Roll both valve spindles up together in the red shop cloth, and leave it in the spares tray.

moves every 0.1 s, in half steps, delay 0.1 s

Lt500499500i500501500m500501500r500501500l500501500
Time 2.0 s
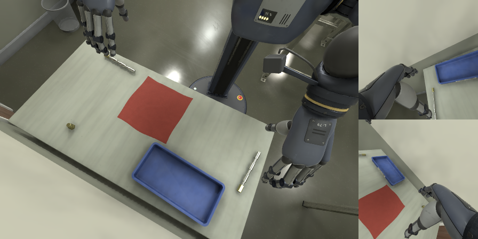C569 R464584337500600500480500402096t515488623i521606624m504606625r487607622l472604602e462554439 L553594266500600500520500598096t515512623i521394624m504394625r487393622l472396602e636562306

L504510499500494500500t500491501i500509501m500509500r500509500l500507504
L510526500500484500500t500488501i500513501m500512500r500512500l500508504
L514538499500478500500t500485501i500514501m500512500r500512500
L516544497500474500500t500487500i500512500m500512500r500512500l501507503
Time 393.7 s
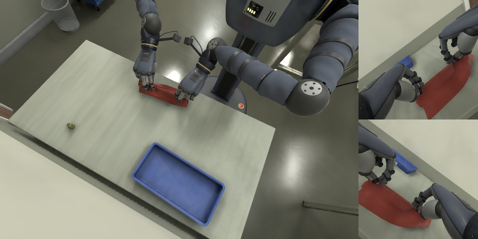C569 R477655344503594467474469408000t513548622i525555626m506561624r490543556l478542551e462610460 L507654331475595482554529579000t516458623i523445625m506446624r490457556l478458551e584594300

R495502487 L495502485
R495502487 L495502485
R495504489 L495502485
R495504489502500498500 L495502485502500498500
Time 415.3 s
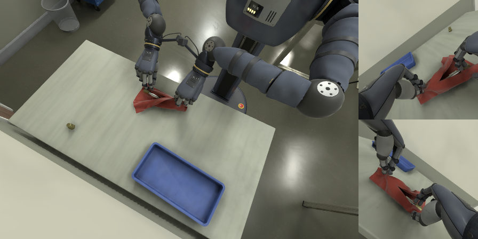C569 R478658347499594465469466411020t515529624i523565625m506565625r490540566l479539560e464610462 L506650325483598492552516584000t516460626i527450626m507449625r490457556l478458551e587590298

R500516500
R502510500
hold
R500502500
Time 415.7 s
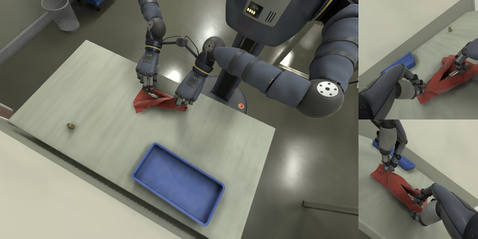C569 R478660347499593464469466411020t515529624i523565625m506564625r490540566l479539560e464611462 L506650325483598492552516584000t516460626i527450626m507449625r490457556l478458551e587590298

hold
hold
hold
Rt500505500i500495500m500495500
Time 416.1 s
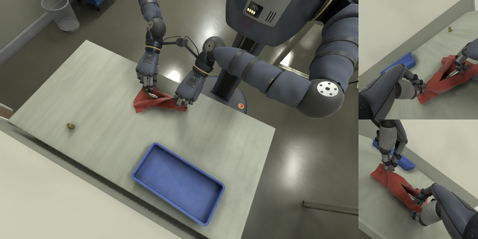C569 R478660347499593465469466411020t515529624i523565625m506564625r490540566l479539560e464611462 L506650325483598492552516584000t516460626i527450626m507449625r490457556l478458551e587590298

hold
Rt500505500i500495500m500495500
Rt500504500i500495500m500495500
Rt500505500i500494500m500494500
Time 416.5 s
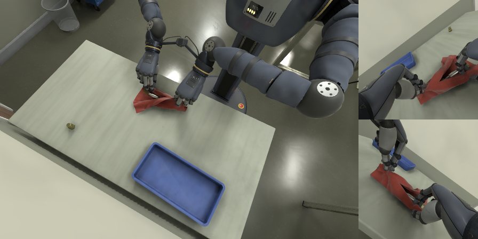C569 R478660347499593464469466411012t515533625i524560626m506560626r490540566l479539560e464611462 L506650325483598492552516584000t516460626i527450626m507449625r490457556l478458551e587590298

R500500502t500506499i500493499m500493499
R500500502i500492499m500497498
R500500500t500503499i499492499m500498498
R500498500i499493499
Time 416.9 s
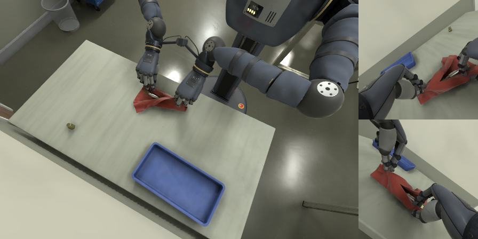C569 R478659347499593464469466411008t516534625i525554626m506559626r490540566l479539560e463611462 L506650325483598492552516584000t516460626i527450626m507449625r490457556l478458551e587590298

Ri499493498
R500498502t500507498i499496498m500497499r500500499
Rt500512497i498495498m500495498r500500497l500500497
Rt500508498i499498499m500496499l501500497
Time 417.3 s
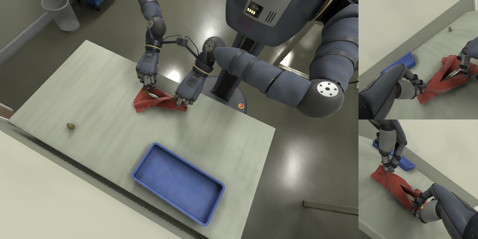C569 R478659347499594465469466411002t515537624i524550625m507558625r490540565l479539559e463610462 L506650325483598492552516584000t516460626i527450626m507449625r490457556l478458551e587590298

Ri499498499r500500497
Rt500506498i499497499r500500497l501501498
Rt500507498m499496498l500500498
Rr500500497l500500498
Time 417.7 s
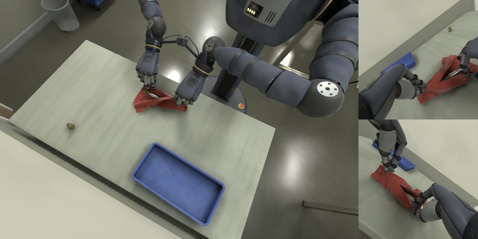C569 R478659347499593464469466411001t515538624i524550625m507558626r490540561l479540555e463610462 L506650325483598492552516584000t516460626i527450626m507449625r490457556l478458551e587590298

Rl500500498
Rt500507498i499496499r500501498
R498500500t501508497m500495498l500501499
Rt501510497i499495498
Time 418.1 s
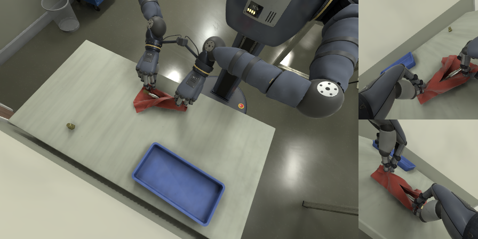C569 R478659347499593465469466411000t515539624i524550626m506557625r490541559l479540553e463610462 L506650325483598492552516584000t516460626i527450626m507449625r490457556l478458551e587590298

R500498500t501511497i498495498m500494498
Rt501511496i498494497
R500498500t501512495m500493497
Rt501513495i498492497
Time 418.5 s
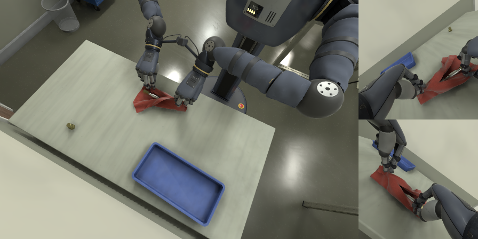C569 R478658347499593465469466411000t515542623i524550625m506555625r490541559l479541553e463610462 L506650325483598492552516584000t516460626i527450626m507449625r490457556l478458551e587590298

R500498500m499493497r499501500
R500496500t502514495i497491497r499501499
R500494500502500500500t502515494m499493497l500501499
R500490498506500499500t502516493i497491496m500493496r500501499
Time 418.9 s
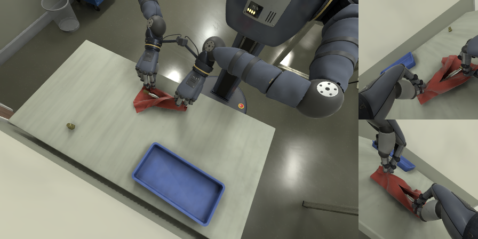C569 R478658347499594465469467411000t515543623i523547625m506554625r490542558l478541553e463609462 L506650325483598492552516584000t516460626i527450626m507449625r490457556l478458551e587590298

R499486496507500496500t502516493i498492496m500491496r500501499
R499482494507500496500t502517493r500501499l500500499
R499482494507500496500r500501498
R499484496505500497500
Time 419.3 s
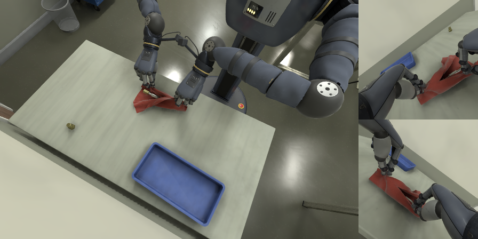C569 R477655346501596471468473409000t515544623i525547624m506554625r490543557l478541552e462608460 L506650325483598492552516584000t516460626i527450626m507449625r490457556l478458551e587590298

R500488498503500497500
R500492500
hold
hold
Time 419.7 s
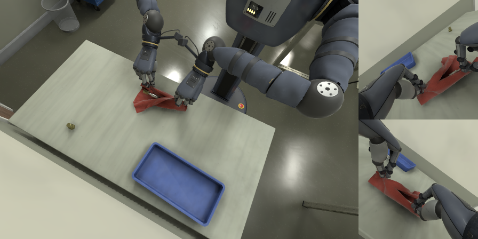C569 R477653346503596472468474409000t515544623i525547624m506554625r490543556l478541551e461608459 L506650325483598492552516584000t516460626i527450626m507449625r490457556l478458551e587590298

hold
hold
hold
hold
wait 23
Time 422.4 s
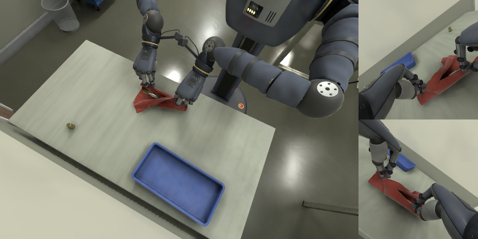C569 R477653346503596472468474409000t515544623i525547624m506554625r490543556l478541551e461608459 L506650325483598492552516584000t516460626i527450626m507449625r490457556l478458551e587590298

hold
hold
Rm499490495
hold
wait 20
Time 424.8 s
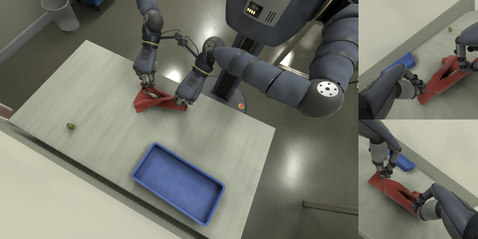C569 R477653346503596472468474409000t515544623i525547624m506555625r490543556l478541551e461608459 L506650325483598492552516584000t516460626i527450626m507449625r490457556l478458551e587590298

hold
hold
hold
hold
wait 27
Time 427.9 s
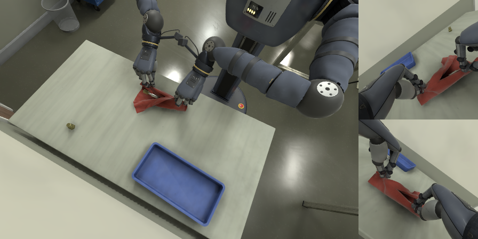C569 R477653346503596472468474409000t515545623i525547624m506555625r490543556l478541551e461608459 L506650325483598492552516584000t516460626i527450626m507449625r490457556l478458551e587590298

hold
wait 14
R500496500
R500494498502500500500
R500492498504500499500
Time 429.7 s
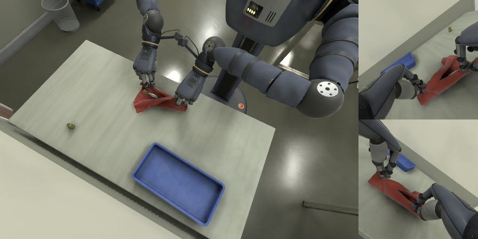C569 R477653346503596472468475409000t515545623i525547624m506555625r490543556l478541551e461608459 L506650325483598492552516584000t516460626i527450626m507449625r490457556l478458551e587590298

R500492498503500497500
R498492498503500497500
R498492498504500499500
R500492498504500499500
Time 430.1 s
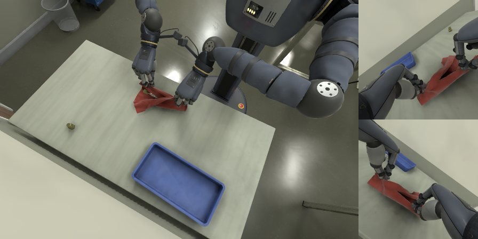C569 R477651346504597475467478408000t515545623i525547624m506555625r490543556l478541551e460608457 L506650325483598492552516584000t516460626i527450626m507449625r490457556l478458551e587590298

R499492496503500497500
R500492498
R500492498502500500500
R500494500502500500500
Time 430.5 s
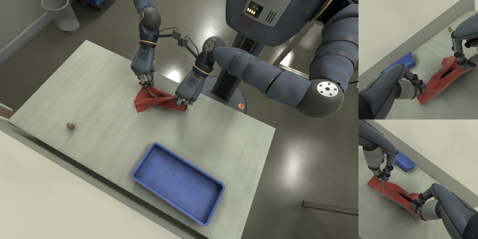C569 R477650345505597477467480408000t515545623i525547624m506555625r490543556l478541551e460608456 L506650325483598492552516584000t516460626i527450626m507449625r490457556l478458551e587590298

hold
hold
hold
hold
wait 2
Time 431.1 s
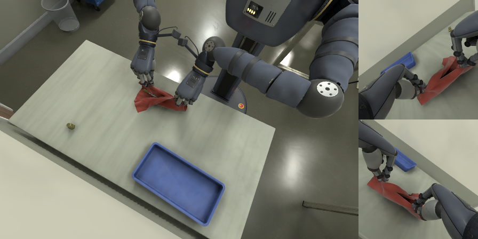C569 R477650345506597478467481408000t515545623i525547624m506555625r490543556l478541551e460608456 L506650325483598492552516584000t516460626i527450626m507449625r490457556l478458551e587590298

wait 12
Ri496492497
hold
hold
Rt502517493i496491496m499489495
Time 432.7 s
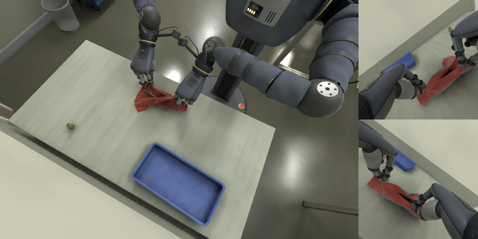C569 R477650345506597478467481408000t514545623i524547625m506555626r490543556l478541551e460608456 L506650325483598492552516584000t516460626i527450626m507449625r490457556l478458551e587590298

hold
hold
Rm500489494
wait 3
Ri497490495
hold
hold
Ri496491496
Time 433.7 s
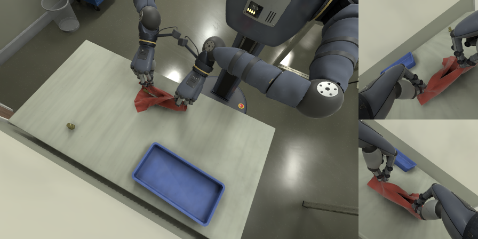C569 R477650345506597478467481408000t515545623i524547624m506555626r490543556l478541551e460608456 L506650325483598492552516584000t516460626i527450626m507449625r490457556l478458551e587590298

hold
hold
hold
hold
hold
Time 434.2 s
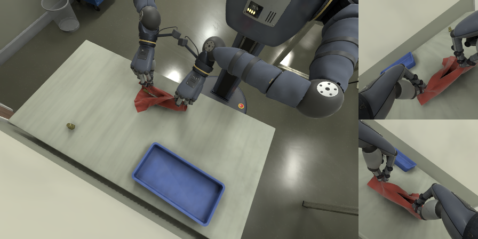C569 R477650345506597478467481408000t514545623i523548625m506555626r490543556l478541551e460608456 L506650325483598492552516584000t516460626i527450626m507449625r490457556l478458551e587590298

hold
hold
hold
hold
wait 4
